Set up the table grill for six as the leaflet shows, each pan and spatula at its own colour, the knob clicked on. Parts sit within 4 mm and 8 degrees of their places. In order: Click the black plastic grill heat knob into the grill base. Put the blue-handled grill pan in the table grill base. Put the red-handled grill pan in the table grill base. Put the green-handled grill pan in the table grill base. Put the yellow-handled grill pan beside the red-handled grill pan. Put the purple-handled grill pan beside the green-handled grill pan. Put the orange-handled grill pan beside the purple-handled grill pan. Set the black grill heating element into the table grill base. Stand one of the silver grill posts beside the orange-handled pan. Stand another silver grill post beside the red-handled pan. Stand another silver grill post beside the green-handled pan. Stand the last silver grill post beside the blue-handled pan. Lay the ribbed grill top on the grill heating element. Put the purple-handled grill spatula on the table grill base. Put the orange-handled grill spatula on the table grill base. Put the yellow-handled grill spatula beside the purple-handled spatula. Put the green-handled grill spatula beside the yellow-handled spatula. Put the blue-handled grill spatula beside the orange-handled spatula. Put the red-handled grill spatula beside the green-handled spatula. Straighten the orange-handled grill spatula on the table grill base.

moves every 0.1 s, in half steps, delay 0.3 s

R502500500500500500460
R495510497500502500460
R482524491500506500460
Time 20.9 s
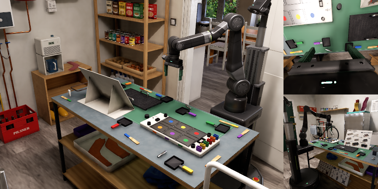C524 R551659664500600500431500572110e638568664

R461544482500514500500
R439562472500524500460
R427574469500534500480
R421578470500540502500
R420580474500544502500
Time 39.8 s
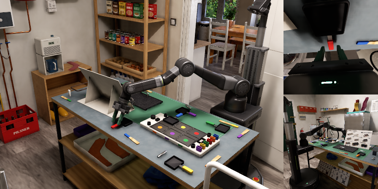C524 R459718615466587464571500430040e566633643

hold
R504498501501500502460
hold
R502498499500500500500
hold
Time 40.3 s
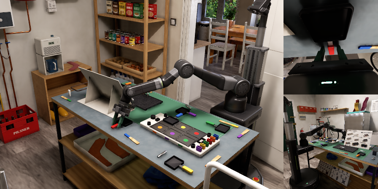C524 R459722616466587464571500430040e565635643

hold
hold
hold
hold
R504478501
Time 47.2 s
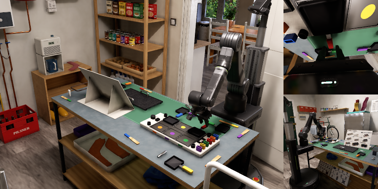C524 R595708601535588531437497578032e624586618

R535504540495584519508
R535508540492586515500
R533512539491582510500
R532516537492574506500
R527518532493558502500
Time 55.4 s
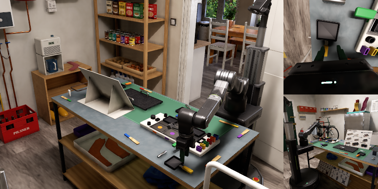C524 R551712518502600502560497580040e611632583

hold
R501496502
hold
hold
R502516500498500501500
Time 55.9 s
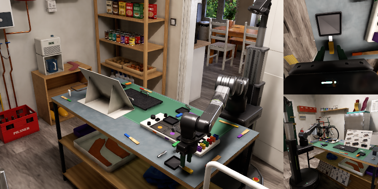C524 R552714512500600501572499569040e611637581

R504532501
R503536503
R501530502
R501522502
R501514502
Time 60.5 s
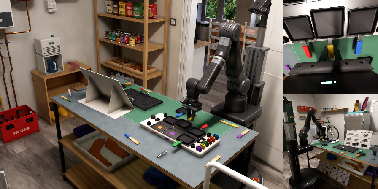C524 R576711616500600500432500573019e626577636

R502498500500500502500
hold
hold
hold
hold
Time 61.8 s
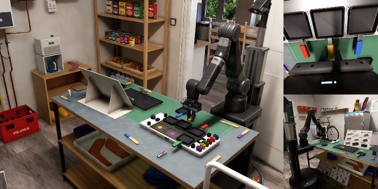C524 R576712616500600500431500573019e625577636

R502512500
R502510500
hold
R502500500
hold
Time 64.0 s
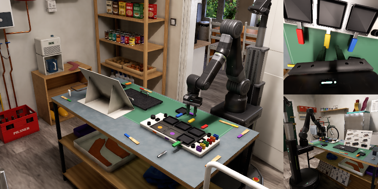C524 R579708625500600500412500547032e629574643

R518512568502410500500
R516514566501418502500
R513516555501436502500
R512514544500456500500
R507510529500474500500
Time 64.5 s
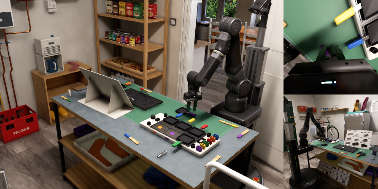C524 R583710645500600499407500462033e630572651

R503504513
hold
hold
hold
hold
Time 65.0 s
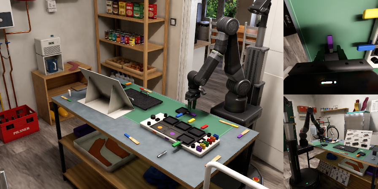C524 R585713655500600499427499431040e627572654

R502518500
R501536502
R501538502502500499500
R502532500
R502524500
R500516500
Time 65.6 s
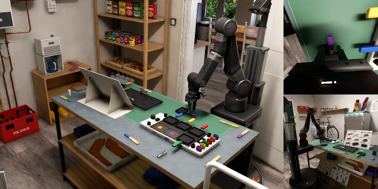C524 R585717655500600500427500431040e623574653

R502508500
hold
hold
R500500500500500500460
hold
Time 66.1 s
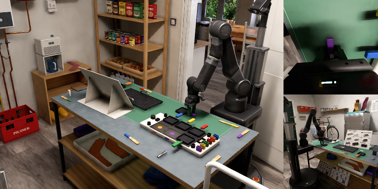C524 R585723655500600501427501431040e616578650

hold
R502498499
hold
R502498500
hold
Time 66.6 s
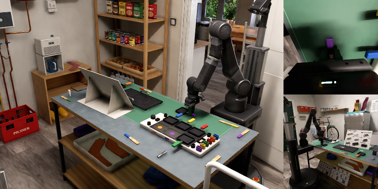C524 R585723655501600501427501431019e616578650

hold
R502498500500500502500
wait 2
R500480500
R499458496500502500500
R490444483500510500500
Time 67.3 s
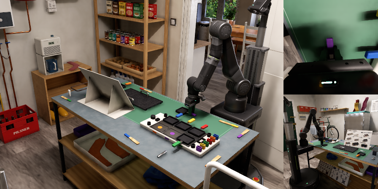C524 R585723655500600500427500431019e616577650

R478440466500518500500
R462444437500530500500
R448454413500542500500
R441464400500550500500
R437470399500556500500
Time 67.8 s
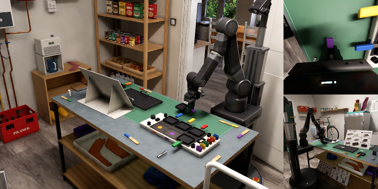C524 R583712652500600500422500437019e627572653

R433476398500560500500
R429484397500564502500
R427490395500566502500
R427494395498566501500
R430502394498564501500
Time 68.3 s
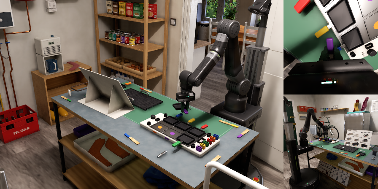C524 R566703625501600501402501481019e625575644

R432508394500562502500
R434516395500558500500
R437522397498552500500
R446526412498542501500
R458528430500532502500
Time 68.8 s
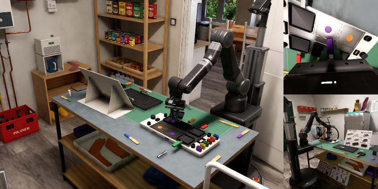C524 R546703596500600501409500541019e612587627

R471526453500522502500
R482524475500512502500
R492512490
R500502498500502500500
hold
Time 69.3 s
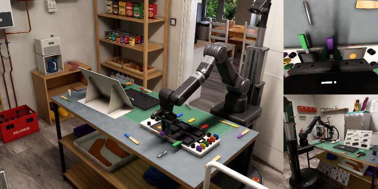C524 R532710574500600500430500571019e602603613

R501498502
hold
hold
R501506504
R500516506498500500500
R500518506
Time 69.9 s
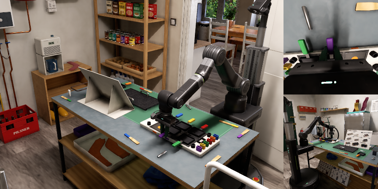C524 R531712573500600500431500573019e601605612

R503514505
R503506503
R502500500
hold
hold
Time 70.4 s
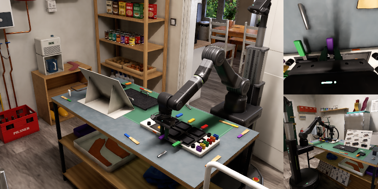C524 R531716574500600499431500573019e599607612

R502500500500500500515
R502500500500500500513
hold
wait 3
R500488502
R500470502
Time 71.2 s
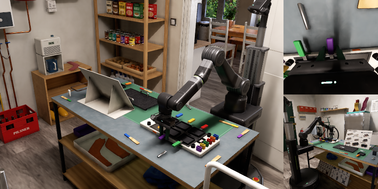C524 R531716573500600499431500573032e599607612

R499458510500506500500
R499458527500516498500
R498462555502532499500
R499466586503550497500
R500470607503568497500
R499476619505580495500
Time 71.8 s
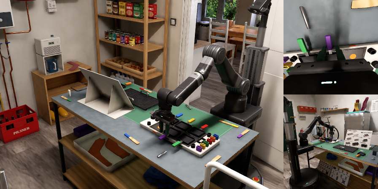C524 R531709576501600500435501576032e601603615

R497482619509586496508
R496486613509590496500
R498490607511590497500
R499490603511590497500
R500492597513590499500
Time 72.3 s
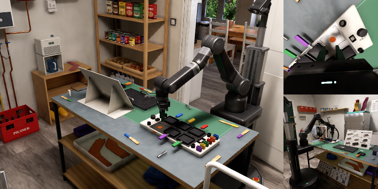C524 R530702604504600502496498600032e601594630

R499494595515590500500
R499494595515588500500
R499494595514588501500
R500496597516590502500
R500496597518590502500
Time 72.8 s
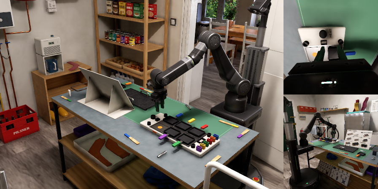C524 R529700632511599506573488568040e599590642

R499498601520588503500
R498500607519588505500
R499504611519586505500
R497504617521584505500
R497504611519574505500
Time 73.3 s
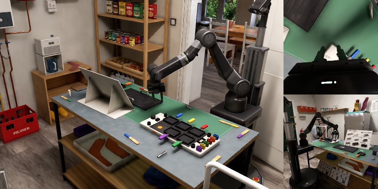C524 R528699659516598510598485488040e596590654

R498506598516558504500
R499506576512540503500
R501504552508524502500
R501502529506512501500
hold
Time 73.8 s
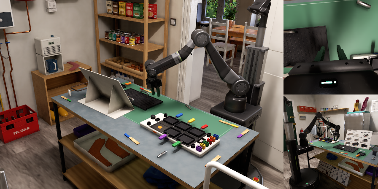C524 R527701689521597513565496424040e591593667

hold
R504498499500500500500
hold
R502498500
hold
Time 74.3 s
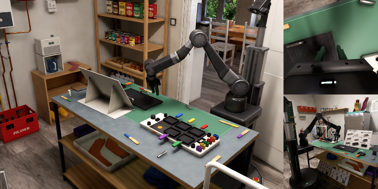C524 R527702697522596515555500417040e589595670

B499496500
B497488500
B495478500
B493470500
B491462501
B489455501
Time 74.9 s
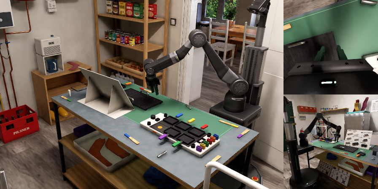C524 R525702699522596515555500417040e588595672

B487449501
B486444500
B485440500
B484436501
B484434501
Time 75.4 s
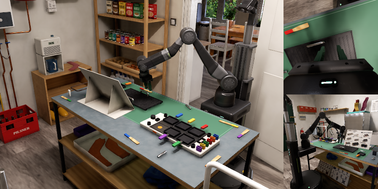C524 R513702721522596515555500417040e577595692

B484433501
B484433500
B484435501
B484437501
B485441501
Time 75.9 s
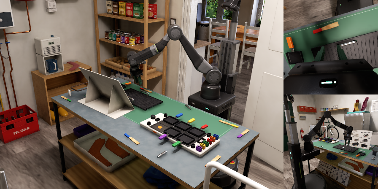C524 R494702752522596514556500417040e559595723

B487446500
B488451500
B490458500
B492465500
B494473500
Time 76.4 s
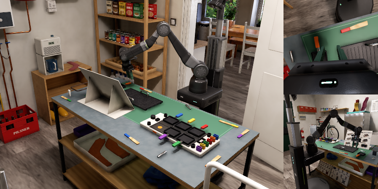C524 R477702781522596514556500417040e542594752

B495481501
B497490501
hold
hold
hold
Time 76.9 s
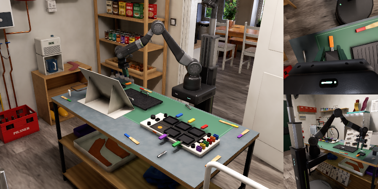C524 R469702794522596514556500417040e532594768

hold
hold
hold
hold
R508516500
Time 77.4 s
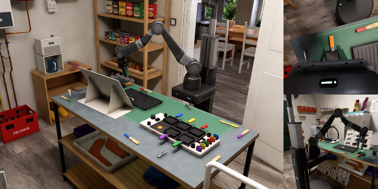C524 R469702794522596515556500417040e532595769

R513534499500498500500
R513546499499496502500
R513552499
R508552500
R504546501
R502536501
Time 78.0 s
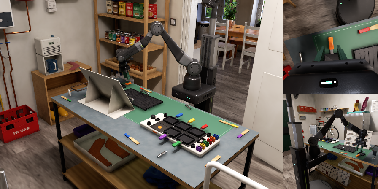C524 R471710794521597515557500418040e530596768

R502528501
R502520499
R502514499
hold
R502500501
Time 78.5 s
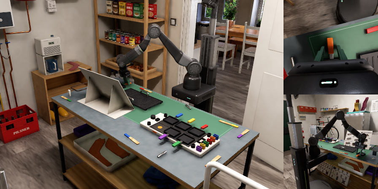C524 R472721795521597515557500418040e525601769

R502498501500500500460
hold
hold
hold
hold
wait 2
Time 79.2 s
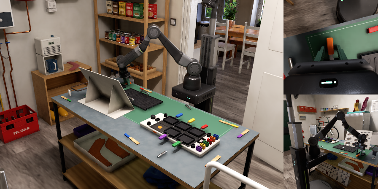C524 R471722794521597515557500418034e524602769

hold
hold
hold
R502498499
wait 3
R504478499
R503460497500498500500
R507452481498492501500
R513454460496486501500
R517452426494478500500
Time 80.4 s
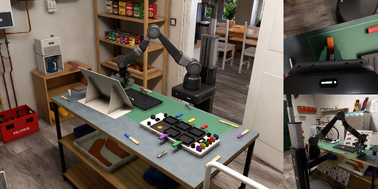C524 R472721794521597515557500418019e525602768

R522452398490470499500
R526458387488462499500
R526464387486456498500
R530466386485452500500
R531468382485450500500
